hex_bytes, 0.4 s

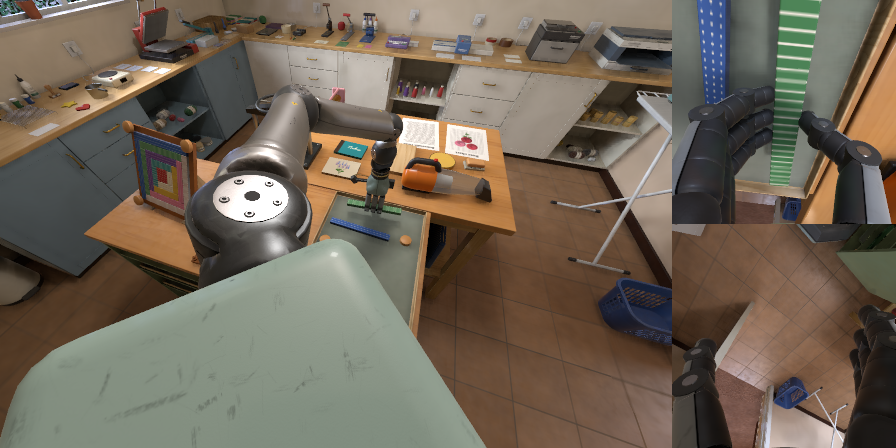R 462 285 -247, 0 100 0, -44 0 90, 126, tips 0 -75 145, 23 74 147, 0 74 147, -23 74 147. L 144 660 604, -1 100 -3, 24 3 97, 21, tips 0 22 145, 23 -16 147, 0 -16 146, -23 -17 146. Base. Head 64 52. Camera 727, 0 79 62, 100 0 0

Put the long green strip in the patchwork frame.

8058017FE800800800000800800800800800800800800800800800800BFC6E87D98AB811805F2E800800800800800800800800800800800800800800800800800
